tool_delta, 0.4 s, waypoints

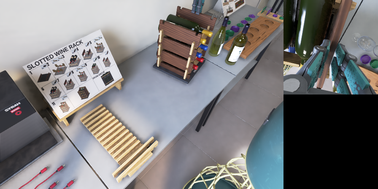R 336 542 1110, 0 100 1, 59 -1 81, 15. Base. Camera 1708, 0 77 63, 100 0 0

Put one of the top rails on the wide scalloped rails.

R488438447500500494501 B500500500
